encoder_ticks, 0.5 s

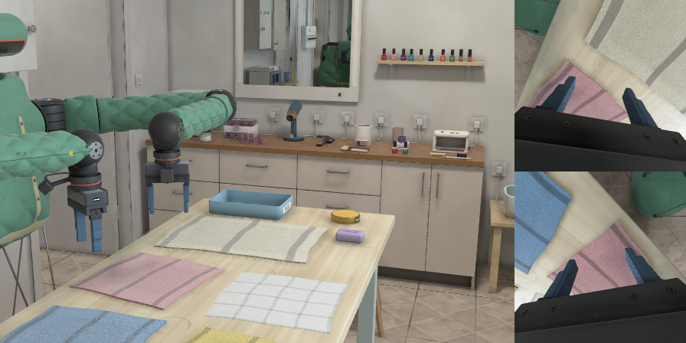R joints 103 64 -100 137 94 -87 18, 533 -247 118, 1 0 -100, -82 58 -1, 77. L joints 94 37 -90 125 93 -90 21, 590 40 123, 1 0 -100, 92 39 2, 77. Torso joints 632. Camera 1323 -1441 582, -31 93 -21, 95 32 0
3218,2771,907,3608,3113,1062,2256,77,3118,2469,1022,3472,3101,1023,2291,77,632

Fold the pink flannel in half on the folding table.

3167,2742,865,3641,3029,1107,2114,77,3069,2389,988,3496,3032,1049,2147,77,634
